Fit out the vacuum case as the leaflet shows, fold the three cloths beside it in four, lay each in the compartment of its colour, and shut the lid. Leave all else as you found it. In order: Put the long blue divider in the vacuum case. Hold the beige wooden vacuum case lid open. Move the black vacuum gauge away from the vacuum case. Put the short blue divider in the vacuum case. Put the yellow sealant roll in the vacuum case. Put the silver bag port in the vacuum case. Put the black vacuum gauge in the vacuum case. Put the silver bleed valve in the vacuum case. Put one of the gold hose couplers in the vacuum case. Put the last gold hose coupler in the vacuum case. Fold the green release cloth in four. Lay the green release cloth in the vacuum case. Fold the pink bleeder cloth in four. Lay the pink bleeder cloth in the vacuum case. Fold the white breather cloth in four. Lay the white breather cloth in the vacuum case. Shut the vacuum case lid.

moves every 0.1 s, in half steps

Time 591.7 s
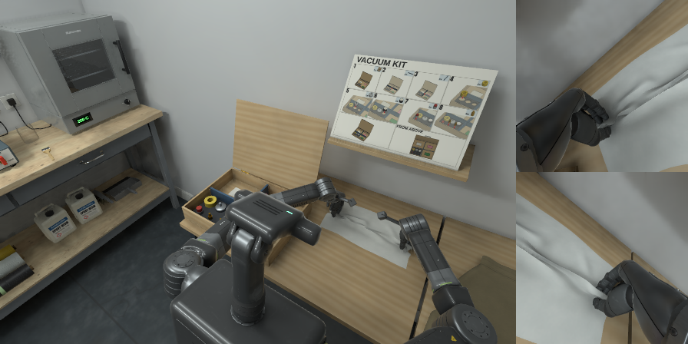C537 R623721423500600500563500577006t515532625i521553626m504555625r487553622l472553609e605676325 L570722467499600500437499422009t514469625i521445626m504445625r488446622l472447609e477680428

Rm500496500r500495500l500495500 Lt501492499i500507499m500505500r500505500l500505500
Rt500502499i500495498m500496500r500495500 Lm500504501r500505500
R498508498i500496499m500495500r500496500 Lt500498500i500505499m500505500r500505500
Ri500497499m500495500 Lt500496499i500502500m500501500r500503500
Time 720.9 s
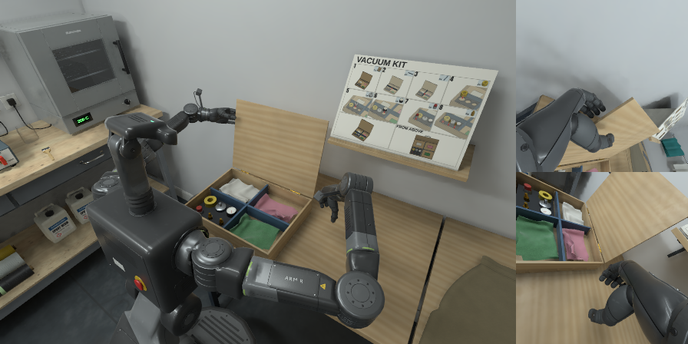C537 R549678427501600500476500597058t515510625i521583625m504583625r488583622l472586610e542646330 L467645551581501441443474422045t515483624i521423625m504423625r488423622l472421609e366656500

Lt500496500i500505500m500505500r500505500l500505500
Lt500496500i500505500m500505500r500506500l500505500
Lt500496500i500505500m500505500r500506500l500505500
Lt500496500i500505500m500505500r500506500l500505500
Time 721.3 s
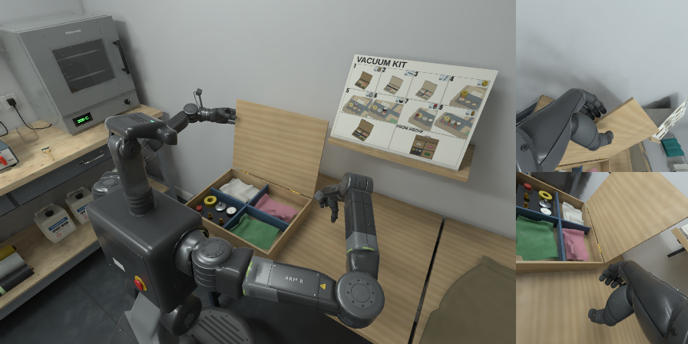C537 R549678427501600500476500597058t515510625i521583625m504583625r488583622l472586610e542646330 L467645551581501441443474422035t515479625i521429625m504429625r488429622l472427609e366656500

Lt500496500i500505500m500505500r500506500l500505500
Lt500495500i500505500m500505500r500506500l500505500
Lt500495500i500506500m500505500r500506500l500505500
Lt500495500i500506500m500505500r500506500l500505500
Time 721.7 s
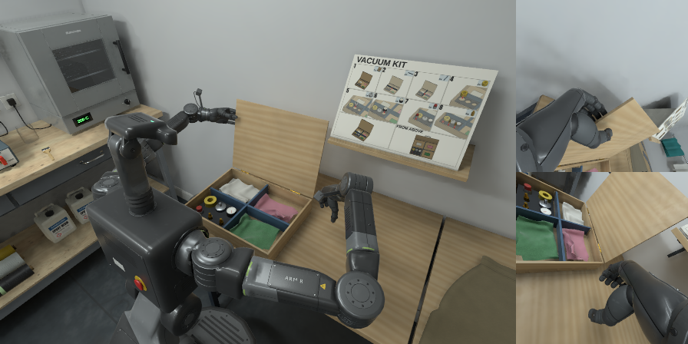C537 R549678427501600500476500597058t515510625i521583625m504583625r488583622l472586610e542646330 L467645551581501441443474422023t515473625i521436626m504435625r488437622l472433609e366656500

Lt500495500i500506500m500505500r500506500l500505500
Lt500495500i500506500m500505500r500506499l500505500
Lt500495500i500506500m500505500r500506499l500505500
Lt500495500i500506500m500505500r500506500l500505500
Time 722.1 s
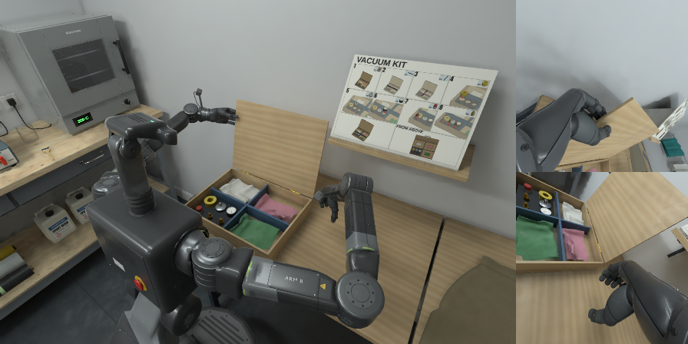C537 R549678427501600500476500597058t515510625i521583625m504583625r488583622l472586610e542646330 L467645551581501441443474422011t515468625i521443626m504441625r488443622l472439609e366656500

Lt500495500i500506500m500505500r500502500l501505500
Lt500495500i500506500m500505500r500499500l501505500
Lt500495500i500504500m500505500l500505500
Lt500497499i500504498m500501499r500501500l500506500
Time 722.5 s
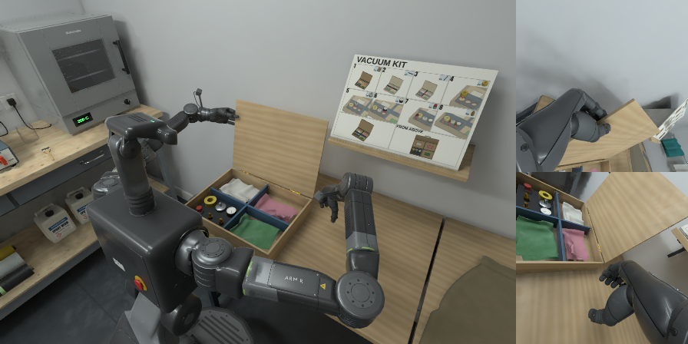C537 R549678427501600500476500597058t515510625i521583625m504583625r488583622l472586610e542646330 L467645551581501441443474422003t515464625i521446627m504446626r488443622l472445609e366656500

Lt501484494i499511496m500503498r500502499l500506500
Lt503472487i498516493m500506496r500504498l501503499
Lt504465482i498517491m500508496r500504498l501502499
Ll501503499
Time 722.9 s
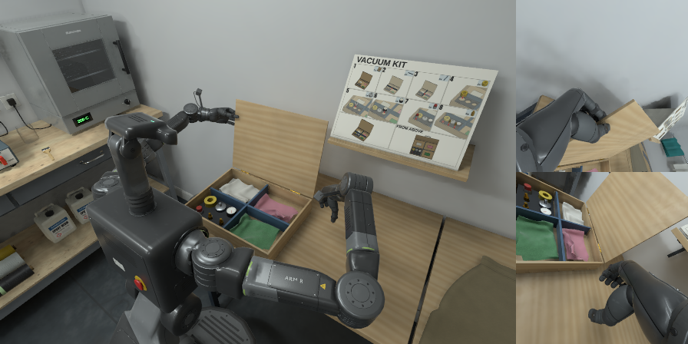C537 R549678427501600500476500597058t515510625i521583625m504583625r488583622l472586610e542646330 L467645551581501441443474422000t515463624i520448626m504447624r488446620l472447609e366656500

Lt505465483i499519491m501508497r500502500l501502499
Lt504467484
Lm501509496l502503499
Lr501503499
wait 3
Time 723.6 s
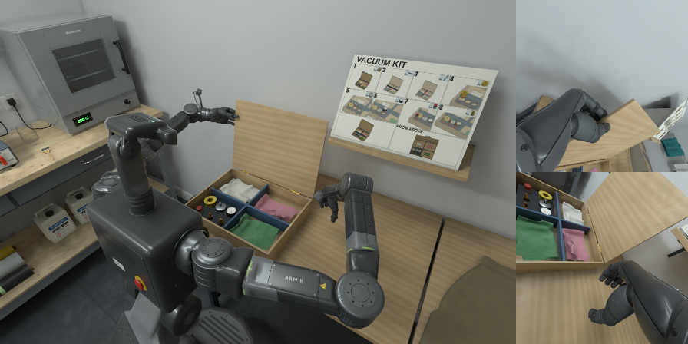C537 R549678427501600500476500597058t515510625i521583625m504583625r488583622l472586610e542646330 L467645551581501441443475422000t516463624i523448626m504447625r488447621l473447610e366656500

L494494492502500498500
L488492484506500494500
L484490476508500492500
L480488472510500492500
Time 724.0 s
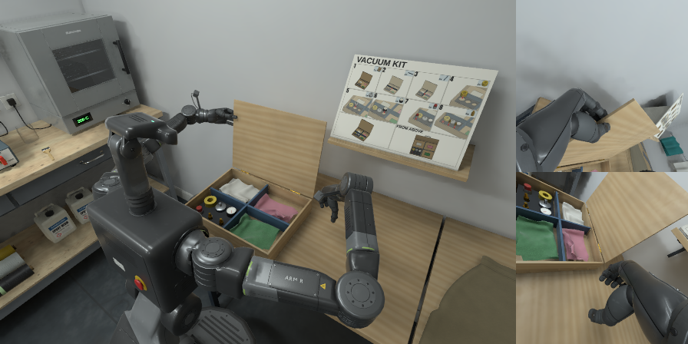C537 R549678427500600500476500597058t515510625i521583625m504583625r488583622l472586610e542646330 L466644549581501441442480421000t516463624i523448626m504447625r488447621l473448610e362658499

L476490468512500492500
L474490464514500490500e454512488
L470490460516500488500
L468492456518500486500
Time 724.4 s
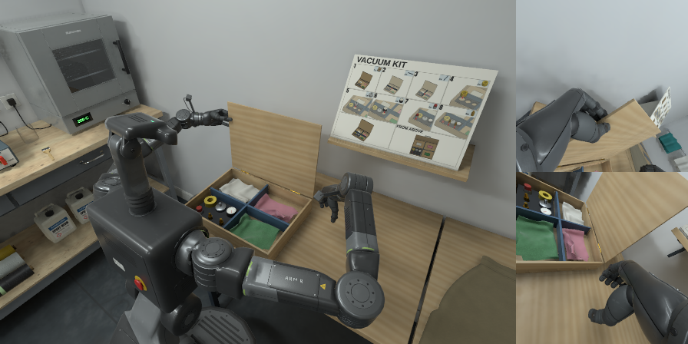C537 R549678427500600500476500597058t515510625i521583625m504583625r488583622l472586610e542646330 L460642541581501441441494419000t516463624i523448626m504447625r488447621l472447610e353661497

L468494454518500486500
L468496454518500486500
L466498454518500486500e466540474
L466500454518500486500e472548472
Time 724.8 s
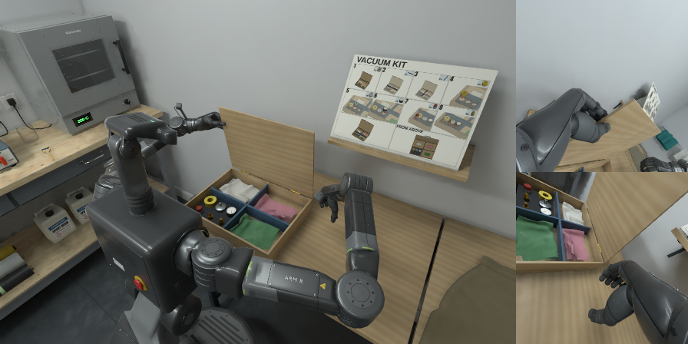C537 R549678427501600500476500597058t515510625i521583625m504583625r488583622l472586610e542646330 L453643531581501442442512419000t515463624i523448626m504447625r488447621l472447610e344668492

L466502456518502486500t505466484r500504498e476550472
L468504456518502486500e480550470
L468506456520500486500e482552466
L466508456520500486500e488556464
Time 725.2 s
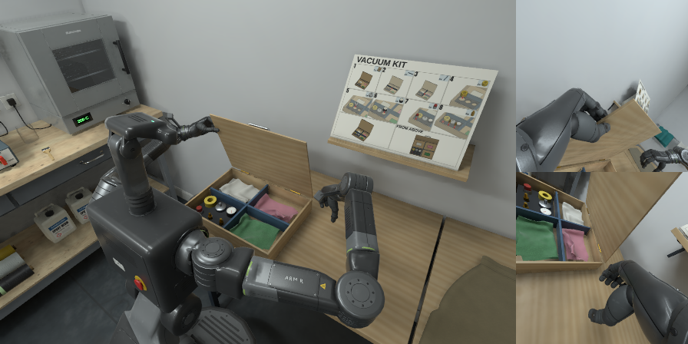C537 R549678427500600500476500597058t515510625i521583625m504583625r488583622l472586610e542646330 L447645523582502442444529422000t515463625i523449626m504448625r488447621l472448610e339678485

L468510456518502484500e494560462
L470512460516502486500
L480506474510502492500
hold
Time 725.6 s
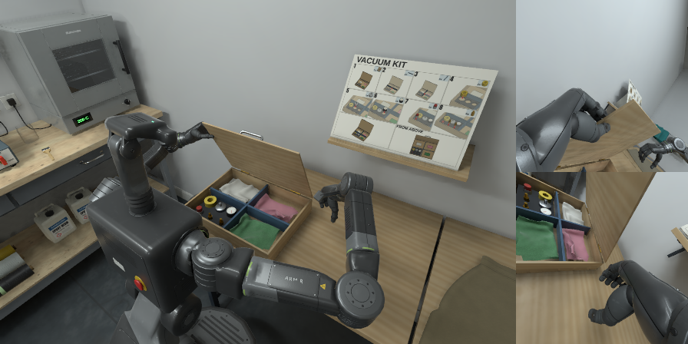C537 R549678427500600500476500597058t515510625i521583625m504583625r488583622l472586610e542646330 L442647516581501442446541426000t515463625i522449626m504448625r488447621l472448610e337688479

hold
hold
L488504486506500494500
L478514472512500490500
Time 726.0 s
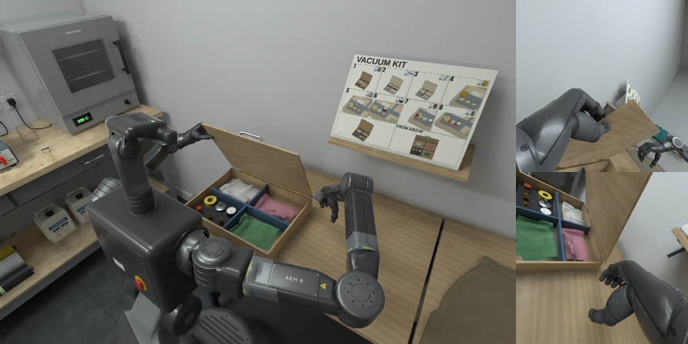C537 R549678427500600500476500597058t515510625i521583625m504583625r488583622l472586610e542646330 L441648515581501441447544428000t515463625i523449626m504448625r488447621l472448610e337689478

L474522464516500488500
L472526462518500488500e510554454
L472530462520500486500e518562448
L474532464518500486500e518556448
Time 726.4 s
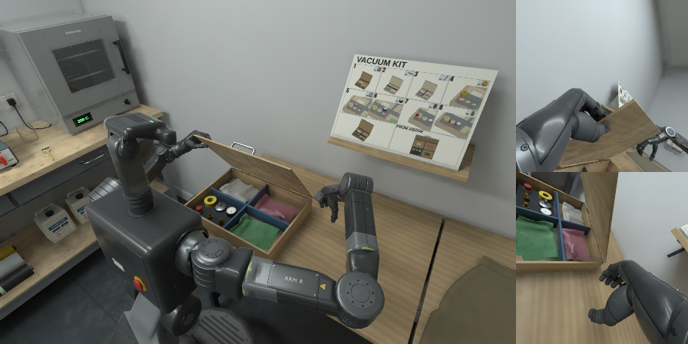C537 R549678426501600500476500597058t515510625i521583625m504583625r488583622l472586610e542646330 L435654507581501442453559434000t516463625i523449626m504448625r488447621l473448610e338700468

L476534466518500486500e514546452
L476534466518502486500
L476536468520502486500
L478536470518500488500
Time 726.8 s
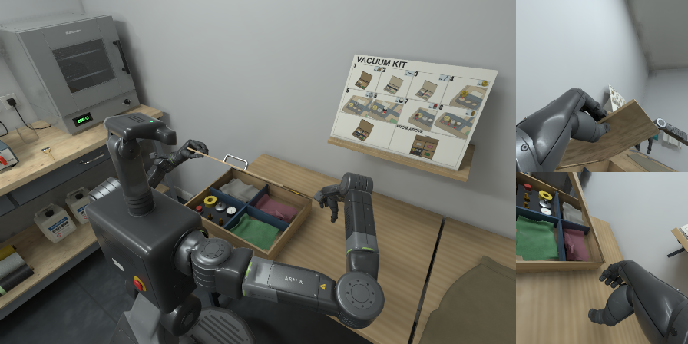C537 R549678426500600500476500597058t515510625i521583625m504583625r488583622l472586610e542646330 L430661500581501442459572444000t516463625i523449626m504448625r488447621l473448610e342709458

L482534474516500488500
L484532478516502490500
L486530482514502490500
L488526484510500492500
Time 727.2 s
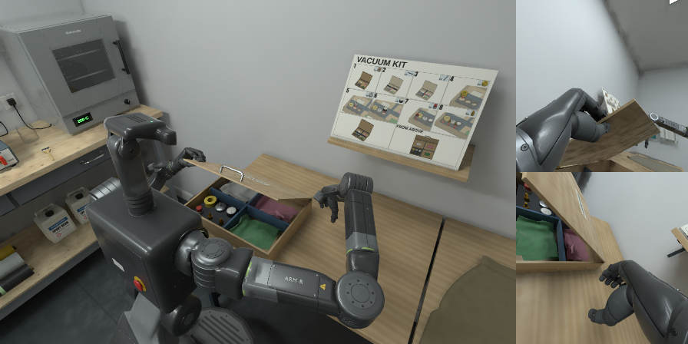C537 R549678426501600500476500597058t515510625i521583625m504583625r488583622l472586610e542646330 L427668495581501442465581452000t516463625i523449626m504448625r488447621l473448610e345715451

L494514492506500496500
hold
hold
R490474496498508500500t500503500i500497500m500497500r500497500l500498500 L496510496502502498500
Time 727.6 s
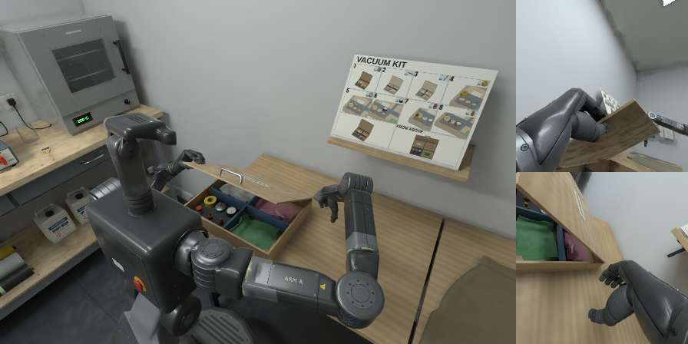C537 R549678426500600500477500597058t515510625i521583625m504583625r488583622l472586610e542646330 L426669494581501442466583455000t516463625i523449626m504448625r488448620l473448609e346716449

R482450490496516500500t500505500i500492500m500492500r500495500l500493500 L490522488508500494500
R476436486496520500500t500505500i500493500m500490500l500490500 L488528486510500492500
R474438486496520500500t500505500i500495500m500495500r500495500l500497500 L490528488510500492500
R476438488494518500500t500504500i500496500m500496500r500495500l500497500 L490526488512500492500
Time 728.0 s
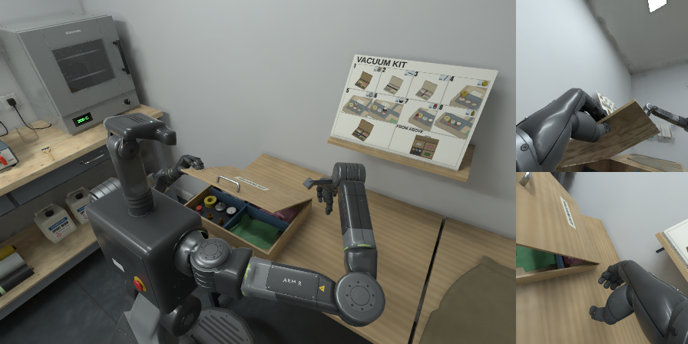C537 R544665423500600497491503600044t515516625i521576625m504575625r488578622l472578610e542644329 L424675491581501442471588461000t516464625i523449626m504448625r488448620l473448609e348718446

R474440492494518500500t500504500r500495500l500498500 L490528488512500492500
R456450502494520500500t500504500 L492528490510500492500
R436460510494522500500t500505499i500497500m500499500 L492528490510500492500e506506490
R426466516494522500500t500502500i500499500 L492528490510500492500e504504492
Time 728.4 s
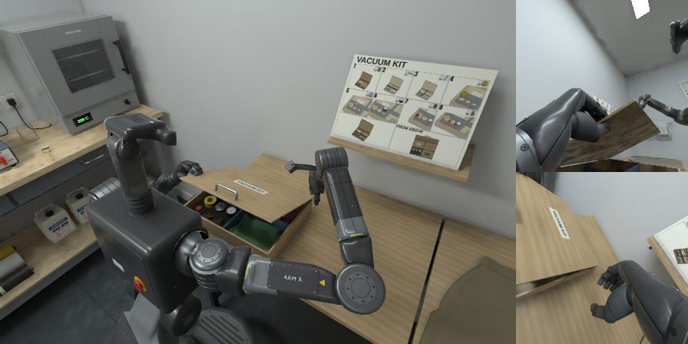C537 R534655424500600493506507600036t515521624i521572625m504573625r488574622l472576610e543640333 L422681489582501442477592469000t516464625i523449626m504448625r488448620l473448609e350720443

R426466520494520500500 L492528492510500492500
R426466518494520502500i500501500 L494524494510500494500
R426466518494522502500e506462556 L496520494508500494500
R426466516494522500500 L496510498
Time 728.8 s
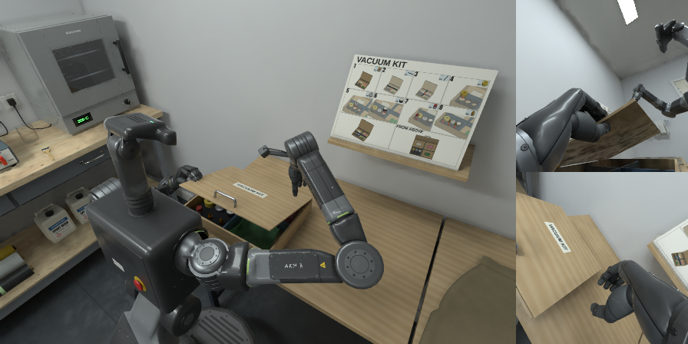C537 R521649427498599490519510598037t515521625i521573625m504573625r488574622l472576610e544635343 L421685487582501442481595475000t516464625i523449626m504448625r488448620l473448609e352721441

R426468518494520500500
R426480524494518502500 L500498502
R428496530496516502500
R428502534496516502500
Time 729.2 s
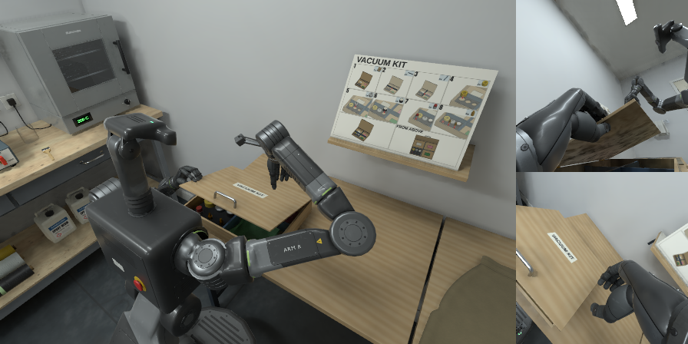C537 R504646433496599486533514593037t515520625i521573625m504573625r488574622l472576610e544627358 L421686487582500442482595475000t516464625i523449626m504448625r488448620l473448609e352721441

R430502534498514502500
R428502534498514502500
R430504532498514502500
R430506532496514502500e470464568
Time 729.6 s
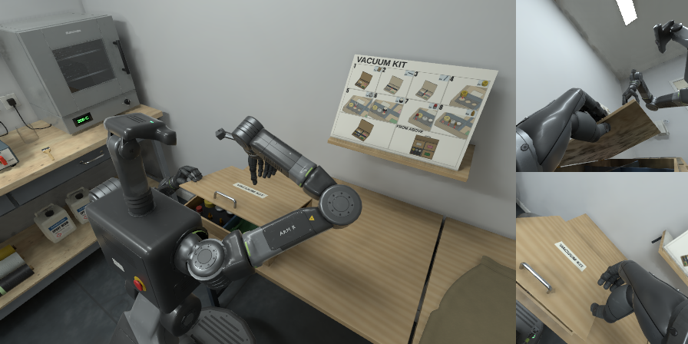C537 R489647440493599485543517589037t515521625i521573625m504573625r488574622l472576610e540621374 L421686487582500442482595475000t516464625i523449626m504448625r488448620l473448609e352721441

R430504532496514502500
R432502532498514500500e458454560 Lt505465483i497520491m500507497r501504498
R434506532498514500500e456454554
R444512526500510502500
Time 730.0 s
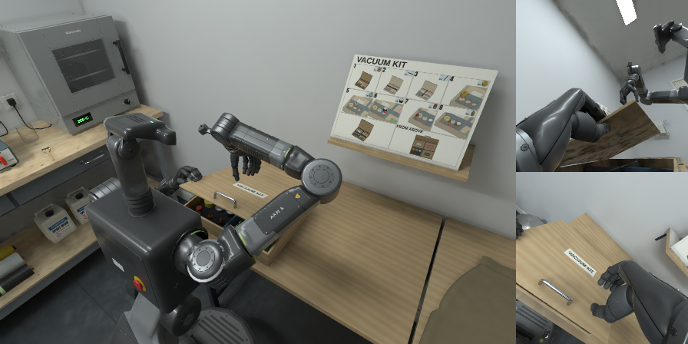C537 R475648446491598483551519584037t515521625i521573625m504573625r488574622l472576610e531612387 L421686487582500442482595475000t516464625i520449626m504448625r488448620l473448609e352721441

R456520518500508502500 Li499518492m501507496r500503499
R464526514500506502500
R466526514498506502500
R466526514498506500500
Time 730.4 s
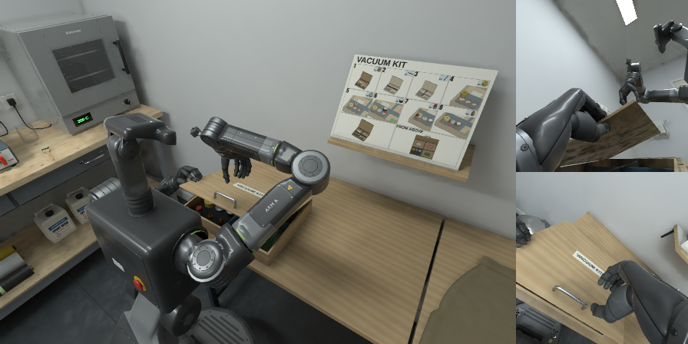C537 R467653450489598483555520581037t515521625i521573625m504573625r488574622l472576610e526611395 L421686487582500442482595475000t516464625i522449626m504448625r488448621l473448609e352721441

R466526514500506500500
R464526514500506502500
R466524512500506502500
R478514506
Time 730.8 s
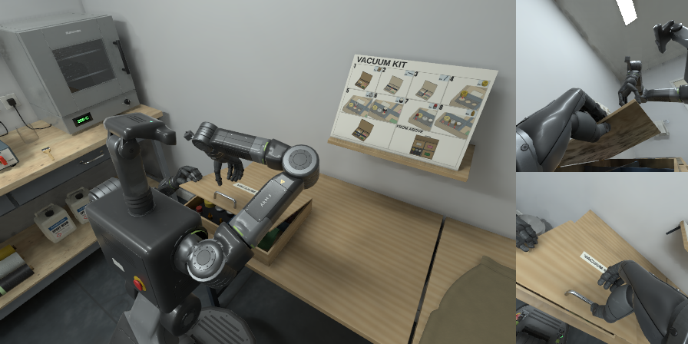C537 R459659453488598483558521579037t515521625i521573625m504573625r488574622l472576610e521612402 L421686487582500442482595475000t516464625i522449626m504448625r488448621l473448609e352721441

R492504502
hold
Li498518491r501504498l499502499
hold
hold
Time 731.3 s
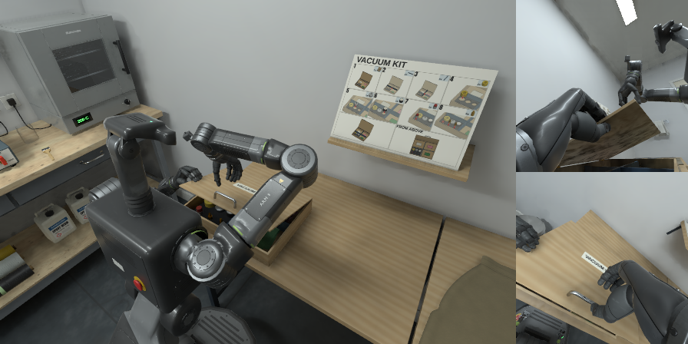C537 R459659453488598483558520579037t515521625i521573625m504573625r488574622l472576610e520612403 L421686487582500442482595475000t516464625i520449626m504448625r488448620l472448609e352721441

R502500498 Lt504465483i499517493r500503498
R504500498
hold
Li496519491l501503499
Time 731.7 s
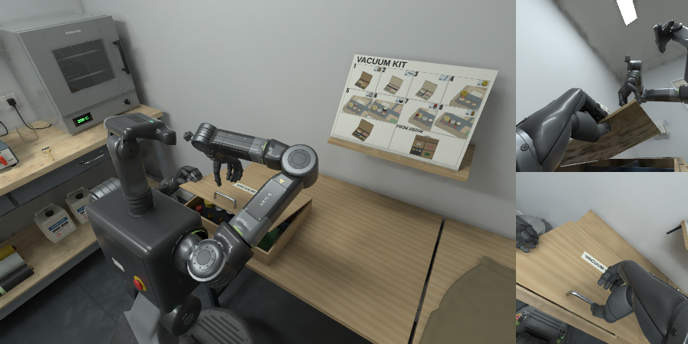C537 R459659453488598483558520579037t515521625i521573625m504573625r488574622l472576610e520612403 L421686487582500442482595475000t517464625i523450626m504448625r488448620l472449609e352721441

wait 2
R502500498
R500506496 Li498517492r501502499
R500510496
R500510496
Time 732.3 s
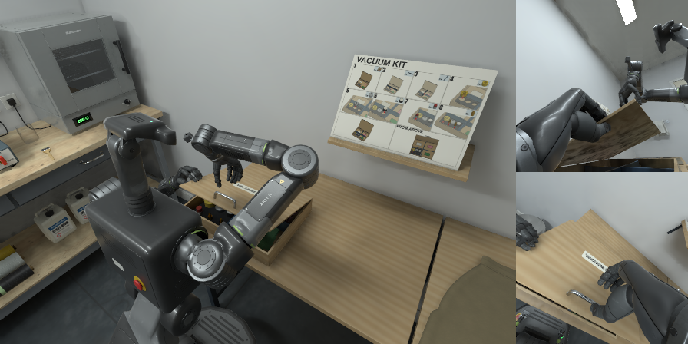C537 R459660453488598483558520579037t515521625i521573625m504573625r488574622l472576610e521613403 L421686487582500442482595475000t516464625i521449626m504448625r488448620l472449609e352721441

R500510496
R498510496
R498510496
R500512496
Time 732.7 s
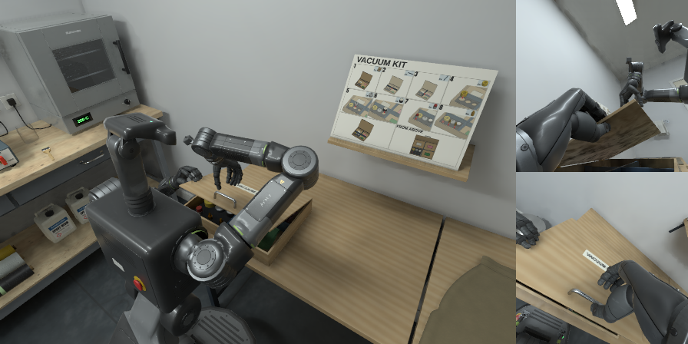C537 R459663452488598483558520579037t515521625i521573625m504573625r488574622l472576610e521614404 L421686487582500442482595475000t516464625i521449626m504448625r488448620l472449609e352721441

R500512496
R500510496
R498508498
R498510498
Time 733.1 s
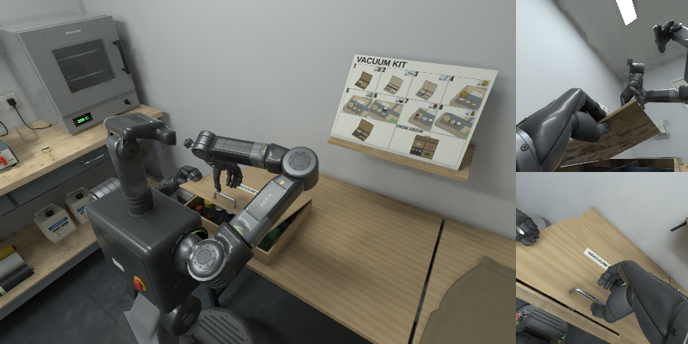C537 R458665452488598483558520579037t515521625i521573625m504573625r488574622l472576610e521615404 L421686487582500442482595476000t516464625i521449626m504448625r488448620l472449609e352721441

R500510496
R500510496 Lt503465482i499517492r500501500l502503499
R500510496e498498500
R498510496
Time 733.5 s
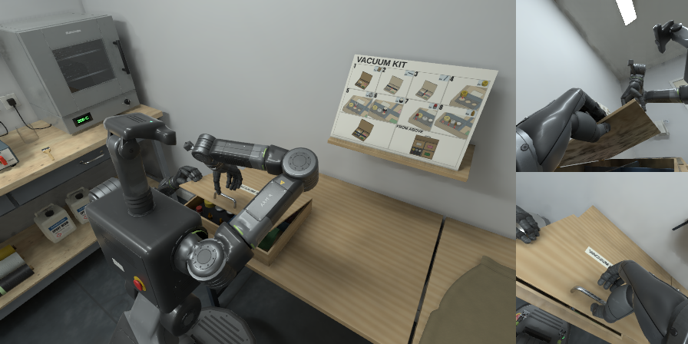C537 R458668451488598483558520579037t515521625i521573625m504573625r488574622l472576610e521616405 L421686487582500442482595476000t516464625i520449626m504448625r488447620l472448609e352721441

R498510496
R500510496 Li500517493r500503499l503503499
R500510496
R500510498
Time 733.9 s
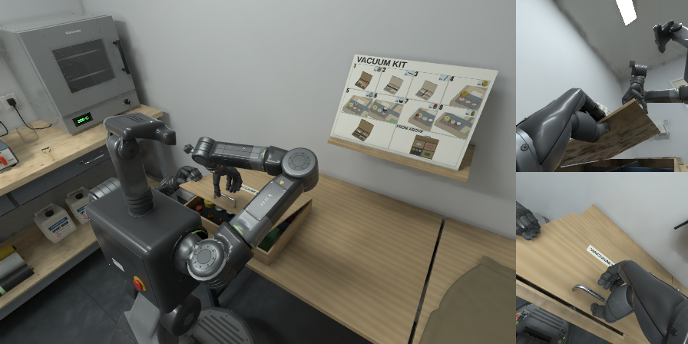C537 R458670450488598483558520579037t515521625i521573625m504573625r488574622l472576610e521616405 L421686487582500442482595476000t516463625i517449626m504448625r488447620l473448610e352721441

R500512498
R500510498 Lt503465483i503516494l501503499
R500510496
R500510496
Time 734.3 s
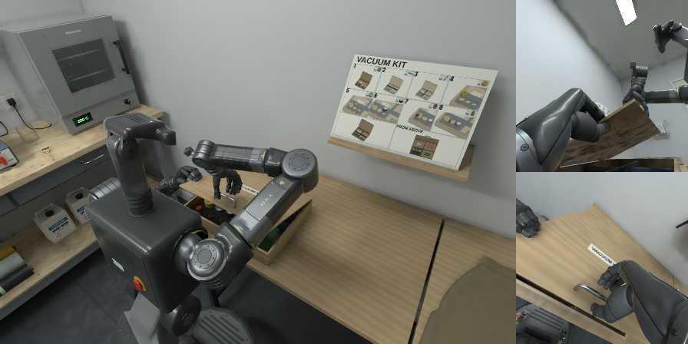C537 R457672450488598483558520579037t515521625i521573625m504573625r488574622l472576610e521618406 L421686487582500442482595476000t516464625i517449625m504448625r488448620l472449609e352721441

R500512496
R500510498
R500510498
R500510498
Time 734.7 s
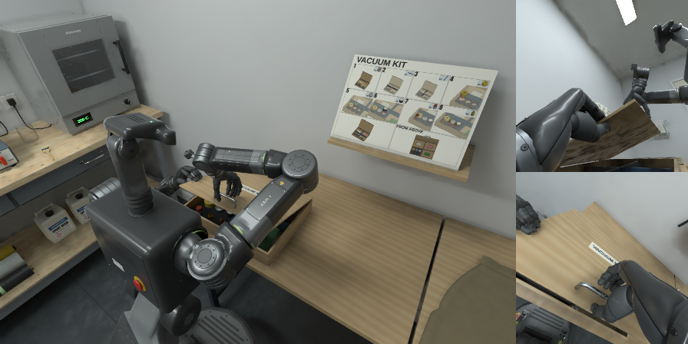C537 R457675450488598483558520579037t515521625i521573625m504573625r488574622l472576610e521619406 L421686487582500442482595476000t516464625i517449625m504448625r488448620l472449609e352721441

R500510496 Lt502465482l500503499
R500508498
hold
hold
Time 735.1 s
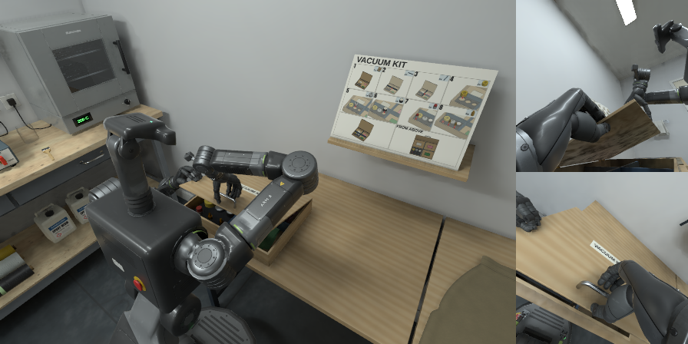C537 R457677450488598483558520579037t515521625i521573625m504573625r488574622l472576610e521620407 L421686487582500442482595476000t515464625i517449625m504448625r488448620l471449610e352721441

R502498498t500501500i500499500r500499500l500501500
Rt500505500i500495500m500495500r500495500l500497500
hold
Rt500505500i500495500r500495500
Rt500505500i500495500m500495500r500495500l500496500
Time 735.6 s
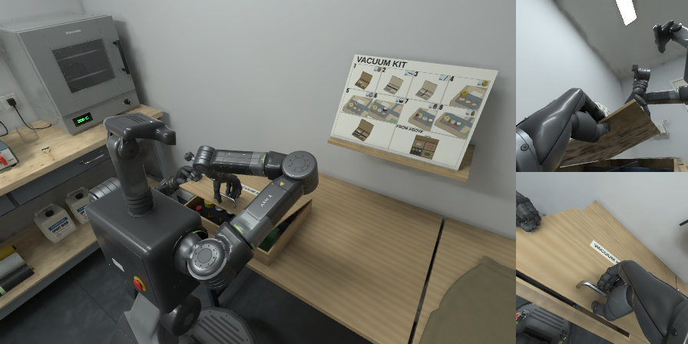C537 R457677449488598483558520579028t515525625i521568625m504568625r488569622l472573610e521620406 L421686487582500442482595476000t515464625i517449625m504448625r488448620l471449610e352721441

Rt500504500i500495500m500495500r500495500l500496500
Rt500505500i500495500r500495500l500495500 Lt501465483i502516493m500506497l501503499
Rt500504500i500495500m500495500r500495500l501494500
Rt500504500i500495500m500495500r500495500l501494500
